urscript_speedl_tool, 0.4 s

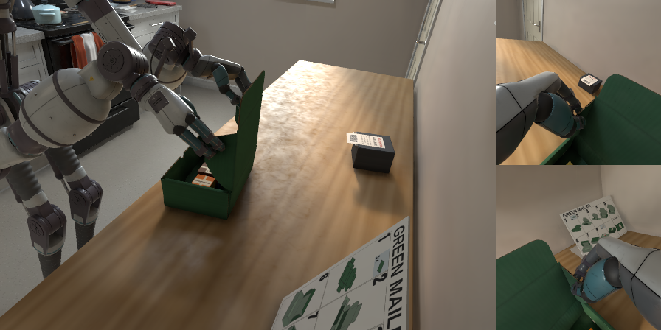R -50 366 678, 68 71 18, 27 -2 -96, 0, tips 23 49 153, 29 72 155, 6 65 154. L 12 366 909, 49 71 -51, -73 2 -69, 0, tips 25 -52 151, 29 -76 154, 6 -69 153. Base. Camera 1416, 4 52 85, 100 -7 0

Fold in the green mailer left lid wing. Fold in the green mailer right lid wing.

speedl(in_tool([-0.034, -0.027, -0.011, -0.05, 0.12, -0.04]), a=5) # right
rq_move(255) # right
set_thumb([-0.001, -0.009, 0.003]) # right
set_index([0.001, 0.006, 0.003]) # right
set_middle([0.000, 0.003, 0.002]) # right
speedl(in_tool([-0.032, 0.026, -0.010, 0.06, 0.11, 0.05]), a=5) # left
rq_move(255) # left
set_thumb([-0.001, 0.007, 0.003]) # left
set_index([0.000, -0.006, 0.002]) # left
set_middle([0.002, 0.000, 0.001]) # left
set_base([0.000, 0.000, 0.000])
